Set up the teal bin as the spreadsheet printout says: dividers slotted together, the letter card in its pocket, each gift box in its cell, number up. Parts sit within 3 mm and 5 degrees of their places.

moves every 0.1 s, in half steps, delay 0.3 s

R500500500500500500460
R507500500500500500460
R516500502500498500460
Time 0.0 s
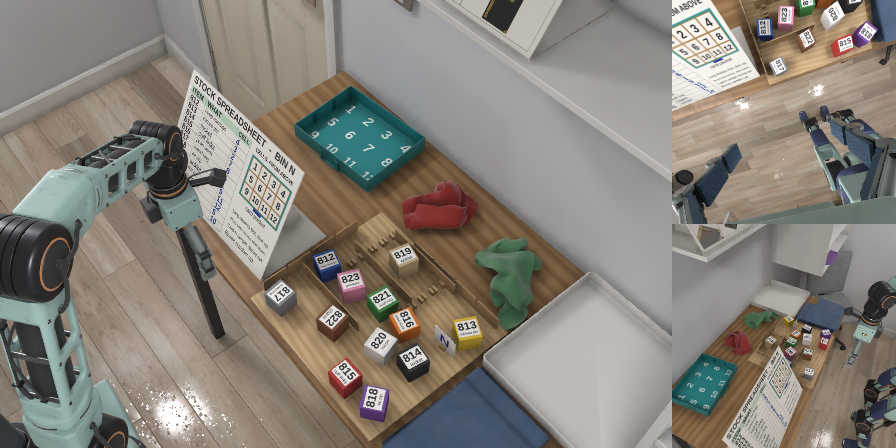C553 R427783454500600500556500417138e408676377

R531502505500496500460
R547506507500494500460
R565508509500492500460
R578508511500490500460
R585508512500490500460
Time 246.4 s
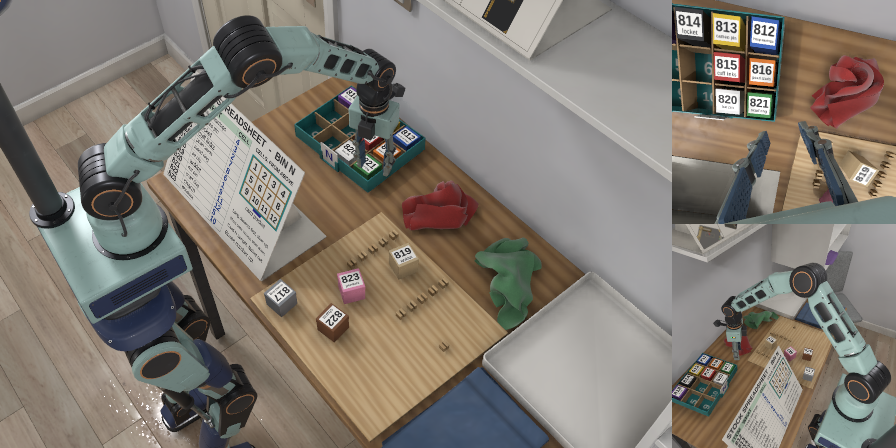C553 R514832540500600500592500461052e460708497

R493498397499472502500
R482500398499470502500e486482433
R472500401500470500500
R466500404498470499500
R461500403497470500500
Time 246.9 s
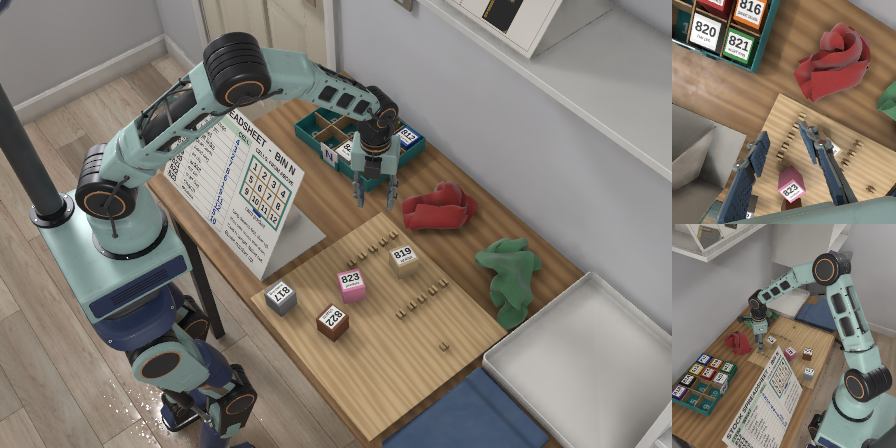C553 R513831512500600500599500488052e457702478

R463502404499470502500
R466504410500470503500
R469506416499472502500
R478520442500482500500
R486532465500490500500
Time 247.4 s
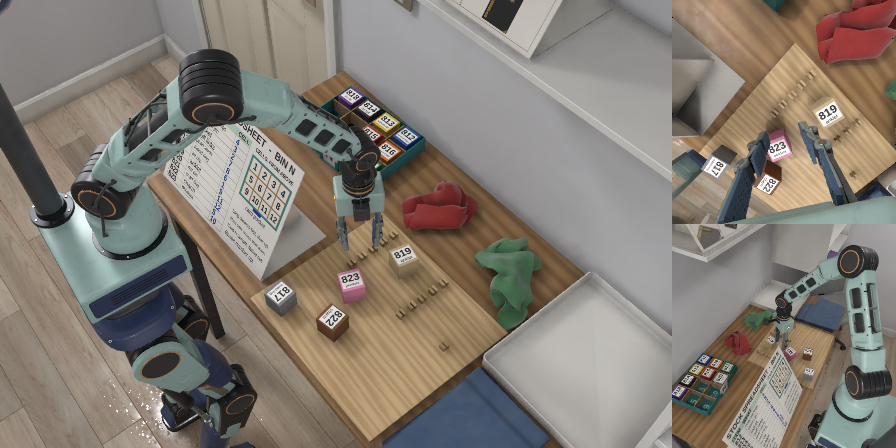C553 R503831486500600500599500517052e449696463

R493534485
R498526496
R500512500
R500504500
hold
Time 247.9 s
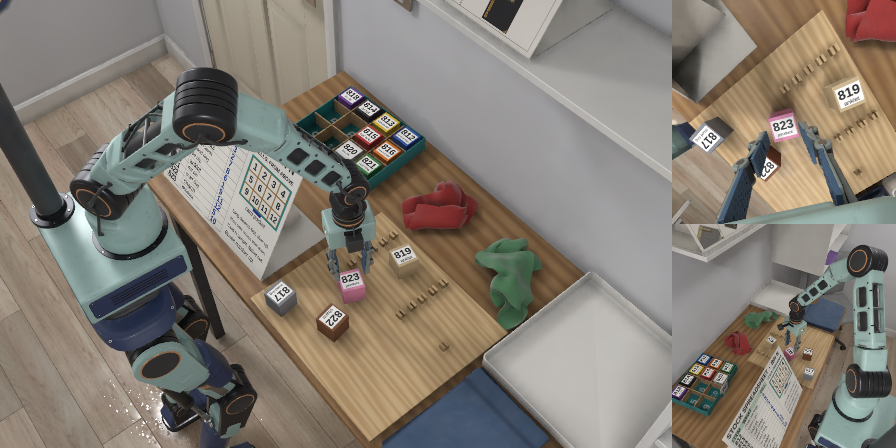C553 R500838477500600500596500526052e450698457

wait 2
R500508500500500500514
R498518499
R498524499
R500522500
R500518500
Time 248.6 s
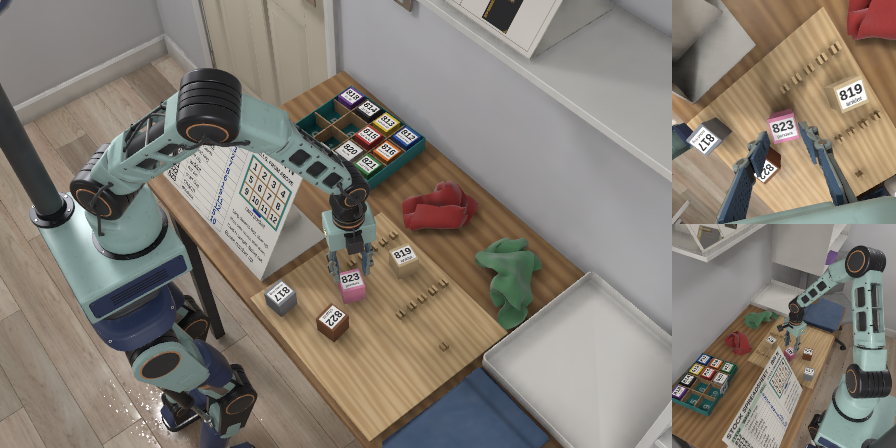C553 R500840477500600500597500526056e452700458

R500516500
R500514500
R500512500
hold
hold
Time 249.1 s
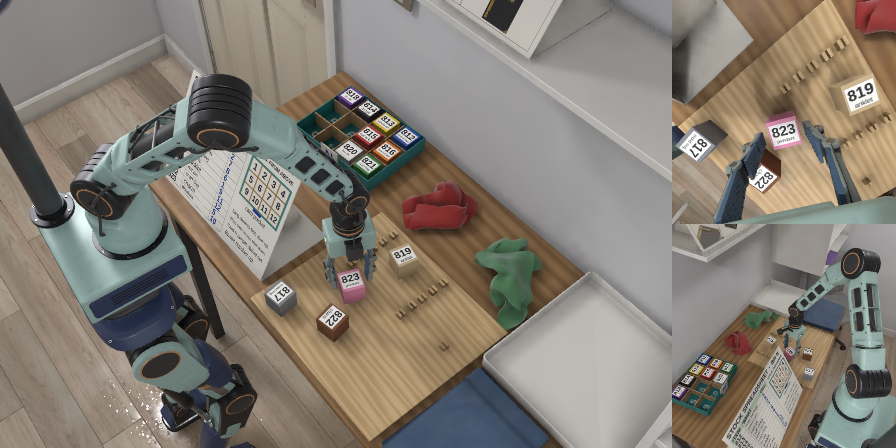C553 R500845477500600500597500526066e455702458

hold
R500500500500500500478
hold
hold
hold
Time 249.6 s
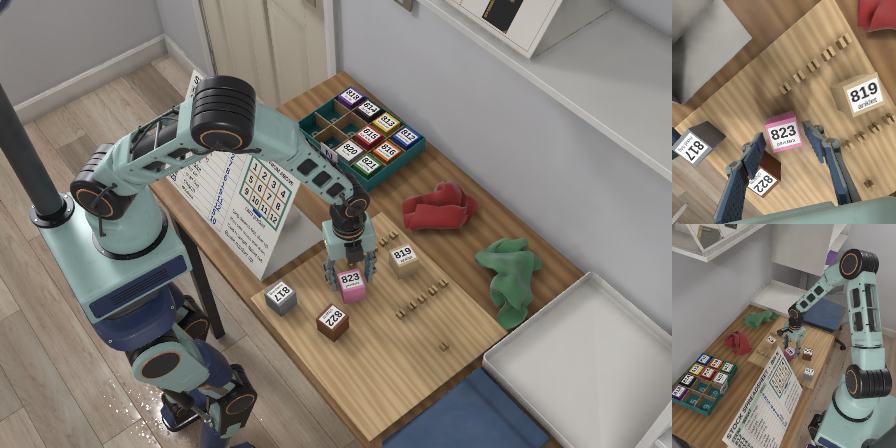C553 R500846477500600500597500526066e455703458

hold
hold
hold
hold
hold
hold
